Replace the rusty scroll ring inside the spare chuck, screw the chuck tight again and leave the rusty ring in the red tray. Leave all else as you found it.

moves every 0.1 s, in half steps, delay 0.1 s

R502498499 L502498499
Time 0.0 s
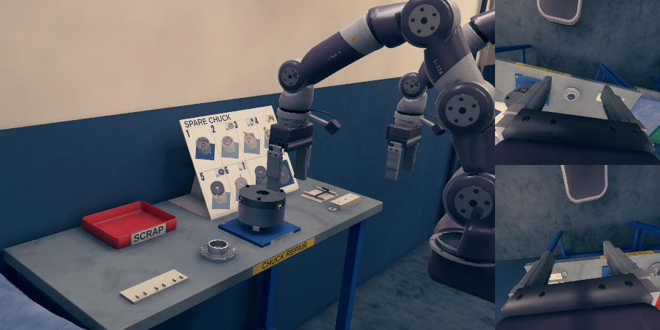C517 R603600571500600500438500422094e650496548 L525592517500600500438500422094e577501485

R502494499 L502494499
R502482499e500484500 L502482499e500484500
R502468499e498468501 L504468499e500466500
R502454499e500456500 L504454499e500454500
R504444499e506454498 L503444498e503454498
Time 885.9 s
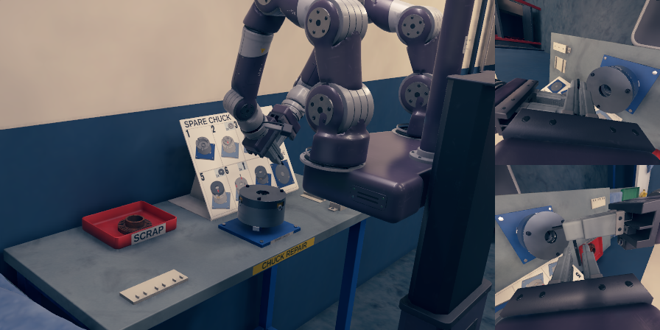C517 R516597590452571448452429448021e572497598 L526599584548571552452570447004e514494534

R496506493
hold
R500500497
hold
R501498499500500500479
hold
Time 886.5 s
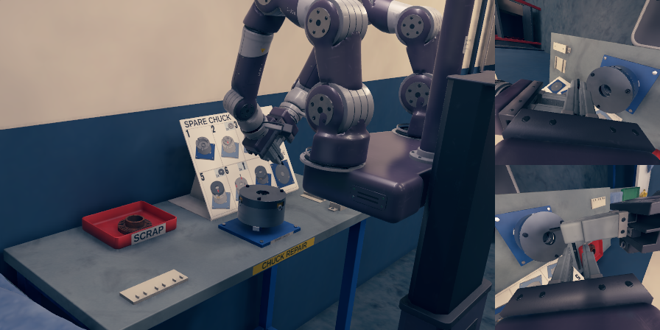C517 R515599588452571448452429448021e571498598 L526599584548571552452571447004e514494534

hold
hold
hold
hold
L503500500501498501520
hold
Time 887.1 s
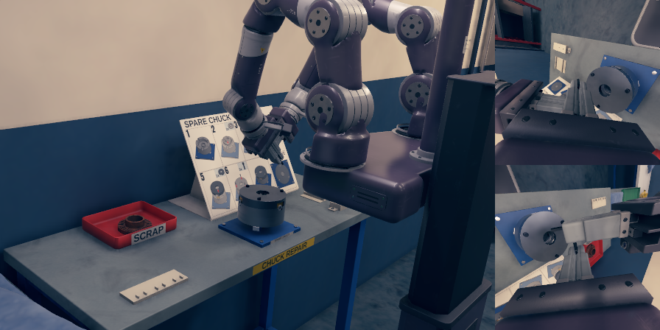C517 R515599589452571448452429448004e571498598 L525599584548571552452571447004e514494534

hold
hold
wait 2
L500494494
L499492493
L495486489
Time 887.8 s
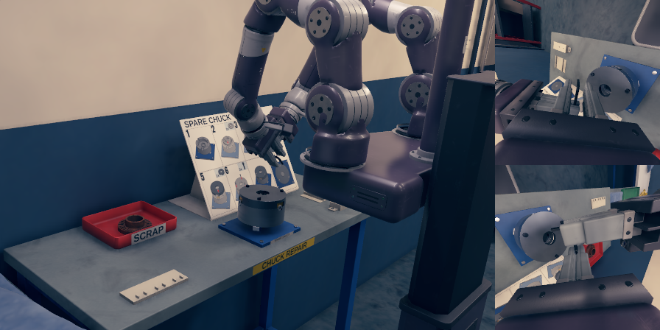C517 R515598589452571448452429448004e571498598 L525598584547571552453571447024e515493534

L490482487500500500504
L488478484
R503500500 L486478483
R510502507506496497500 L485480478497502503500
R518506516511492495500 L481484474494502505504
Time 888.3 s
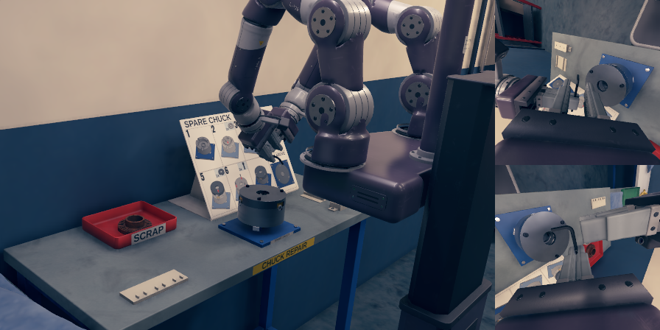C517 R515599589452571448452429448004e571498598 L522594580547571552452570447028e515490530

R530510532520488489500 L477494467490500510500
R543516545527484482500 L470502460484500512506
R551520557535480478500 L467508451481500515500
R555522561537478478500 L465512448480500519506
R555520564537478478500 L462514445478500521500
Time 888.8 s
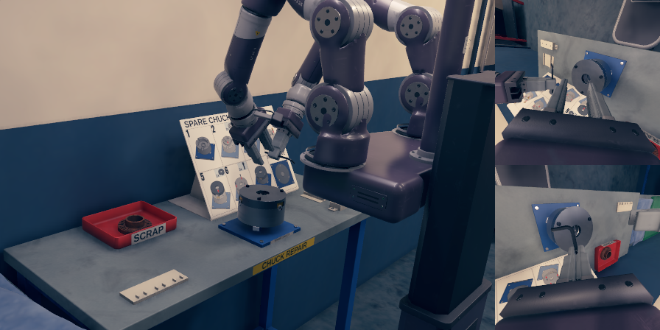C517 R525603600469586460453449428004e572495599 L515594570540581543446559440044e515485525

R555516564537478478500 L459512445475500521506
R553518562536476480500 L461510444475500521500
R549520561533474483500 L461510444477500522506
R548524559527470488500 L462512442477500522500
R548528556520464492500 L462510442475500521506
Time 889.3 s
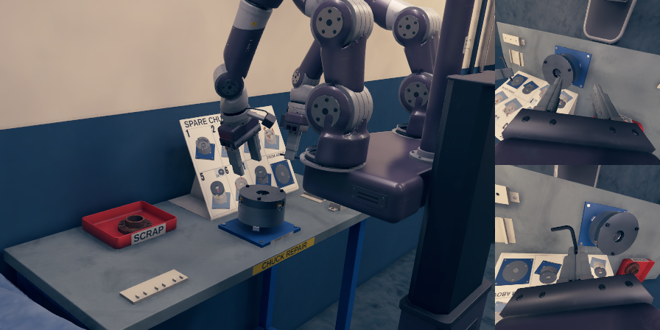C517 R538608616489598483465480408004e572493600 L504597556524594526437535431056e516482521

R548534554514460495500 L463508444475500521500
R547536552513458496500 L463510444475502521506
R545534554511458497500 L465512445477502522500
R544534552511458497500 L467510448478500521500
R544534552510456499500 L476508460483500516500
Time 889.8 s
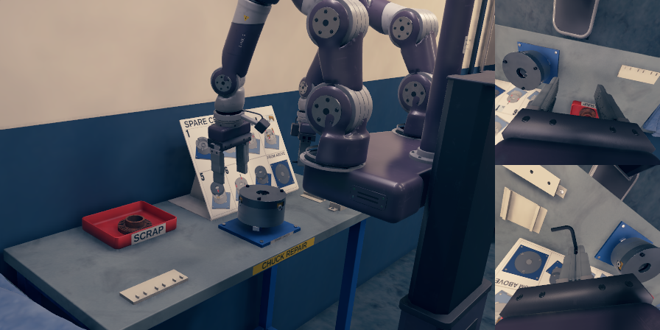C517 R549617630497600492500492400004e574499608 L494599542507600507433510427068e515479520

R544534552510456499500 L482504473488500511500
R544534552510458499500 L492502486
R544538549510458499500 L499500493497500503505
R541540546507456499500
R537544542504454499500 L501500499499500501497
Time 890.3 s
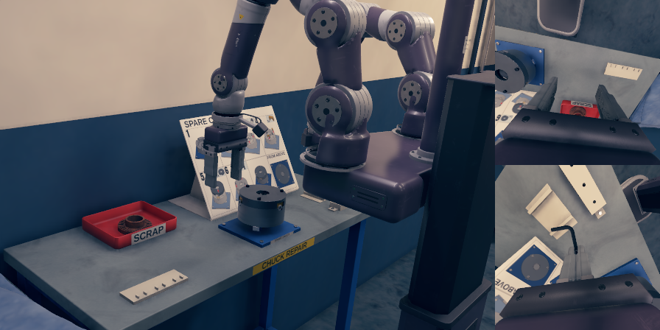C517 R560627644499600498538499407004e577506617 L491600537500600500433500426073e514479521

R537546539504454499500
R536548538503456500500
R532546533503462500500
R525544526503468500500 L501498499
R515538516501480499500e502536526 Le501500499
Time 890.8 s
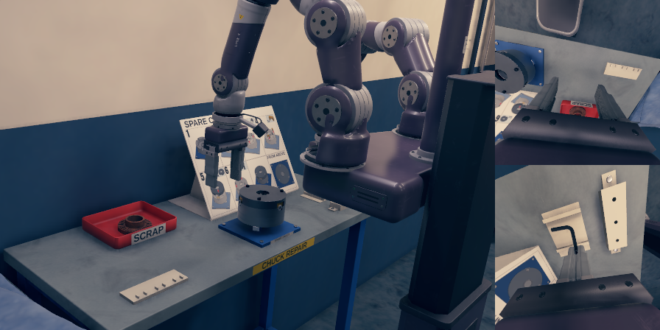C517 R569639654500600499569500428004e581518626 L491601537500600499433500426070e514479521

R507534507500492500500
R501528501
R501522499
R501514499
R503510497
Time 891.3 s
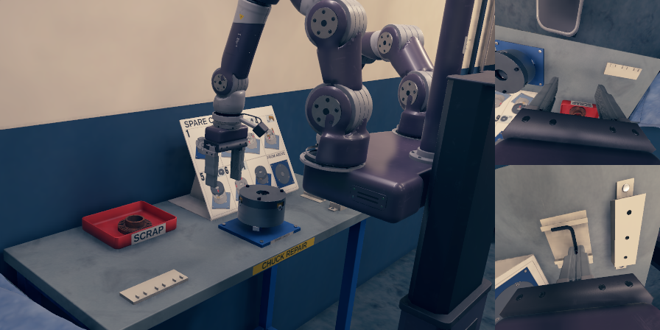C517 R570647656500600499573499432004e582525631 L491600537500600499433499426070e514479521

R501506499
R500504497
hold
R501498499500498500500
hold
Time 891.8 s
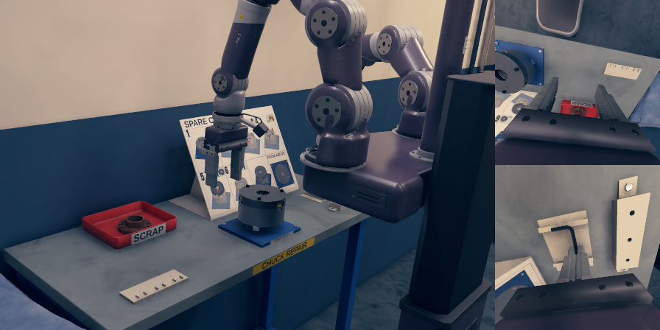C517 R570649656500600500573500432004e581527631 L491601537500600499433499426070e514479521

R501498499
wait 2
R500500497
hold
R501502499
R501502499
R500502497
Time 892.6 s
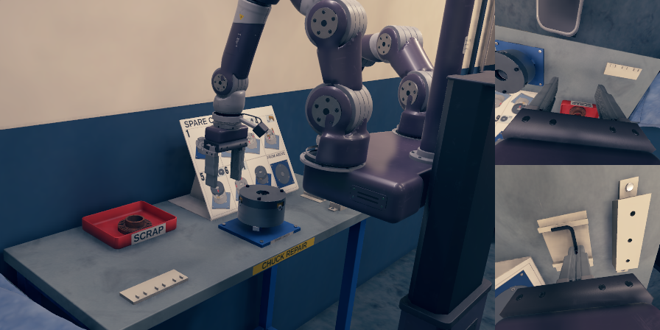C517 R570649656500600499574500433004e581528631 L491601537500600499433499426070e514479521

R500502497
R501502499
R501502499
hold
hold
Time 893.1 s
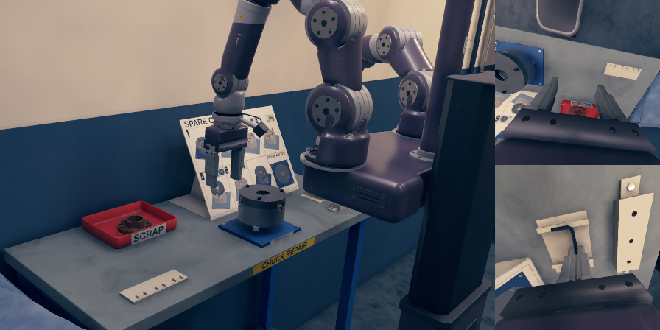C517 R570650656500600499574500433004e581528631 L491600537500600499433500426070e514479521

hold
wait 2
R501502499501500499516
R501500499
hold
hold
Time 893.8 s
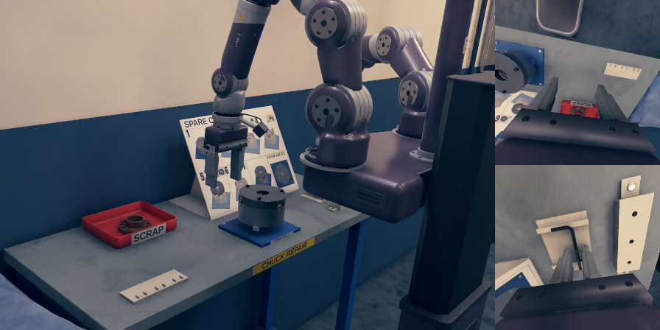C517 R570650656500600500574500433020e581528631 L491601537500600499433499426070e514480521

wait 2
R500494497
R500490497500500500504
R499484499
R500480497
R501476499500502500500
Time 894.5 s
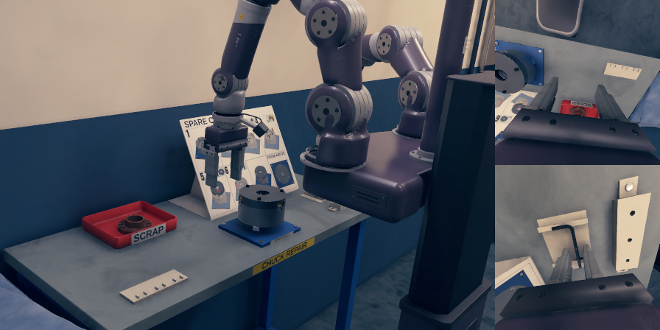C517 R570649656500600500574500433024e581527631 L491601537500600499433499426070e514479521

R501474499500506500504
R503472497500512500500
R504468496500520500506
R505464490500526500500
R503462489500530500507
